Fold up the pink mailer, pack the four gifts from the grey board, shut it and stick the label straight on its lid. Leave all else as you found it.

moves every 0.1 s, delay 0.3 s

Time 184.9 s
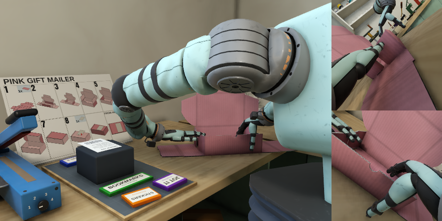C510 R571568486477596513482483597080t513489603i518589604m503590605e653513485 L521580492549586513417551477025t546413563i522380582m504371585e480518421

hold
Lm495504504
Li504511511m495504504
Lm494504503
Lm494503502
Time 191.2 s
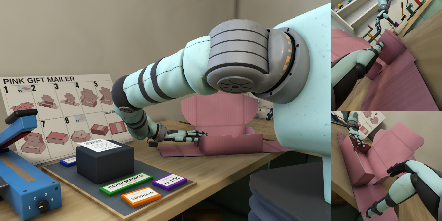C510 R607554492464593512426464557080t513489603i518589604m503590606e704488455 L523580492550586513417551476026t546413563i523379580m503371584e480519421

R522505505503490502500 L504508498m498503504
R522505506503490502500 L504508498m498503504
R526506507504488503500 L504509498i505512511m497503503
R529508507504487504500 L504509499i505512511m497503504
R525516508503488505500 L505509498m496503503
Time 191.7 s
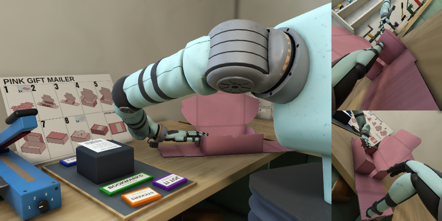C510 R620558495458590509418458538080t513489603i518589604m503590606e710495445 L524580492550586513417551477026t546413563i522379581m506370585e480519421

R519524509503488505500 Li505512510
R516527509502488505500 L503509498m495502502
R514527509502489504500 L503508498m495503502
R514528509503489504500 L503508498i505511509m495503503
R515532508502489504500 Li506510508
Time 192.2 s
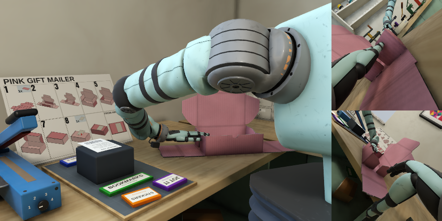C510 R633567500449586505415449514080t513489603i518589604m503590606e711510444 L525580493550586513417551477024t546413563i522382583m506372586e481519422

R500501503500500500500t492493499i500498501m500496500 L500501502500500500500m497504504
R495499503499503500500t488482497i500496502m500495500 Li506508507
Rt491485496 L500502503i504505505
Li502503503m497503504
Rt489488496 Li501503503
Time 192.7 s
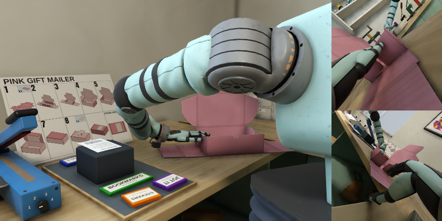C510 R638571502447585500415447503077t516499606i518588604m503588606e709514447 L525580492551585513418552477020t546413563i525387588m503372586e481519421

Rt489488496 Li500502502
R499501501t489488496 Li499501501m498502503
R498496501t488487495 Li499500500m498502503
R498491500t490488495 Li500499500
R497487499 Li499500500m497503503
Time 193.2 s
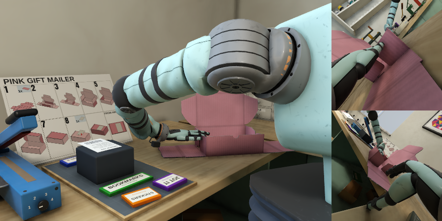C510 R638570503446584499416446503075t516497605i518585606m503585606e709514447 L525579492550585514418552478022t546413563i526386587m503372586e481519421

R493488497501500499500t504504502 Li499499500m496503504
R486492495501499497500t507507504 Li498500500
R483496495501499496500t507508504 Li498499499m496504504
R482497495501500496500 Li498500500m496506506
R482498495501500496500 Li499499499
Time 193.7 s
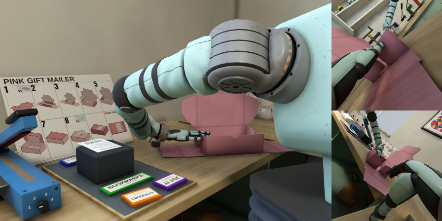C510 R636566502447585500415447502080t507487601i518585606m503585606e709511447 L525580493550586514417552478025t546413563i524382584m504369583e480519421

R483498495501499496500 Li500498498
R488498496500500497500 Li500499499m497503504
R494498498 Li500499499m497502503
Lm497503504
R500499499 Lm498503503
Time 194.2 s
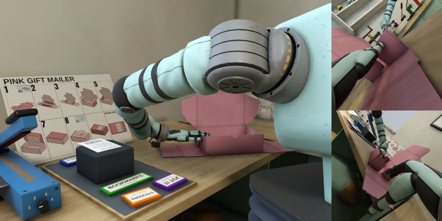C510 R627566500453588501412453500079t512493604i518585606m503585606e708509449 L525580493550586514417552478024t546413563i522379582m503372586e480519421

hold
Li501501501m498503503
hold
Li502501501m498502502
Ri499501500m500494500
